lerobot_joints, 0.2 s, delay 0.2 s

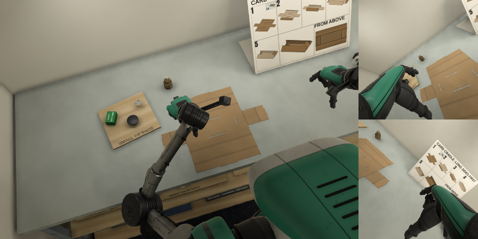R joints 45 121 -34 136 91 -45 36, 396 -351 154, 0 0 -100, 100 0 0, 72, tips 15 -12 123, 15 105 124, 6 44 74, -10 40 66, -21 39 60. L joints 64 28 -37 121 38 -115 50, 485 104 184, 0 0 -100, -100 0 0, 96, tips 15 12 123, 23 -106 124, 6 -106 125, -10 -40 69, -22 -39 61. Torso joints 230. Base. Camera -3 251 1082, 48 -12 -87, -39 -91 -10
{"right_j1.pos": 44.6, "right_j2.pos": 121.2, "right_j3.pos": -33.9, "right_j4.pos": 136.3, "right_j5.pos": 90.7, "right_j6.pos": -44.8, "right_j7.pos": 36.4, "right_grip.pos": 75, "right_thumb_x.pos": 15.1, "right_thumb_y.pos": -12.3, "right_thumb_z.pos": 123.0, "right_index_x.pos": 15.0, "right_index_y.pos": 105.4, "right_index_z.pos": 123.7, "right_middle_x.pos": 5.9, "right_middle_y.pos": 43.8, "right_middle_z.pos": 74.3, "right_ring_x.pos": -9.7, "right_ring_y.pos": 40.2, "right_ring_z.pos": 66.3, "right_little_x.pos": -20.9, "right_little_y.pos": 39.3, "right_little_z.pos": 59.7, "left_j1.pos": 64.2, "left_j2.pos": 28.3, "left_j3.pos": -36.9, "left_j4.pos": 121.1, "left_j5.pos": 37.8, "left_j6.pos": -115.1, "left_j7.pos": 50.3, "left_grip.pos": 100, "left_thumb_x.pos": 15.1, "left_thumb_y.pos": 12.3, "left_thumb_z.pos": 123.0, "left_index_x.pos": 23.2, "left_index_y.pos": -105.6, "left_index_z.pos": 124.3, "left_middle_x.pos": 5.9, "left_middle_y.pos": -106.2, "left_middle_z.pos": 125.3, "left_ring_x.pos": -10.0, "left_ring_y.pos": -39.7, "left_ring_z.pos": 69.2, "left_little_x.pos": -21.7, "left_little_y.pos": -39.1, "left_little_z.pos": 60.8, "t1.pos": 230.0, "forward.pos": 0.0, "left.pos": 0.0, "turn_left.pos": 0.0}

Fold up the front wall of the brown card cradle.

{"right_j1.pos": 49.3, "right_j2.pos": 116.0, "right_j3.pos": -36.3, "right_j4.pos": 136.1, "right_j5.pos": 87.2, "right_j6.pos": -50.0, "right_j7.pos": 37.7, "right_grip.pos": 73, "right_thumb_x.pos": 15.0, "right_thumb_y.pos": -9.6, "right_thumb_z.pos": 124.0, "right_index_x.pos": 15.0, "right_index_y.pos": 100.0, "right_index_z.pos": 124.9, "right_middle_x.pos": 6.0, "right_middle_y.pos": 44.0, "right_middle_z.pos": 74.3, "right_ring_x.pos": -9.8, "right_ring_y.pos": 40.4, "right_ring_z.pos": 66.6, "right_little_x.pos": -20.7, "right_little_y.pos": 39.3, "right_little_z.pos": 59.7, "left_j1.pos": 64.1, "left_j2.pos": 28.9, "left_j3.pos": -36.6, "left_j4.pos": 121.2, "left_j5.pos": 38.8, "left_j6.pos": -114.1, "left_j7.pos": 49.2, "left_grip.pos": 100, "left_thumb_x.pos": 15.1, "left_thumb_y.pos": 9.7, "left_thumb_z.pos": 123.5, "left_index_x.pos": 23.7, "left_index_y.pos": -101.1, "left_index_z.pos": 124.8, "left_middle_x.pos": 6.0, "left_middle_y.pos": -103.2, "left_middle_z.pos": 125.3, "left_ring_x.pos": -9.8, "left_ring_y.pos": -40.6, "left_ring_z.pos": 66.5, "left_little_x.pos": -21.2, "left_little_y.pos": -39.0, "left_little_z.pos": 60.0, "t1.pos": 229.2, "forward.pos": 0.0, "left.pos": -0.1, "turn_left.pos": 0.0}
